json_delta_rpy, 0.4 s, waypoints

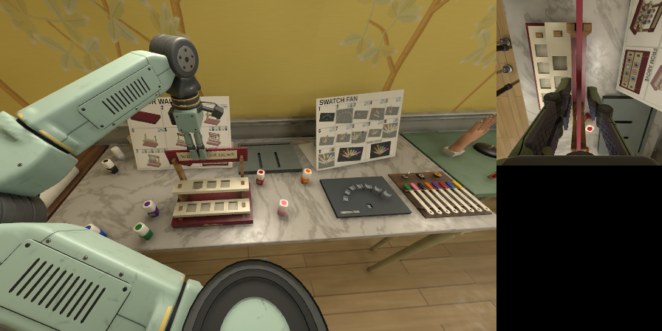R 608 189 217, 0 1 -100, 99 15 0, 22. Base. Camera 236 7 547, 70 6 -72, 9 -100 0

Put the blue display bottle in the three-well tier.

{"arm": {"position": {"x": -8.1, "y": -2.9, "z": 37.1}}, "base": {"forward": 0.1, "left": 0.1, "turn_left": 0.0}}
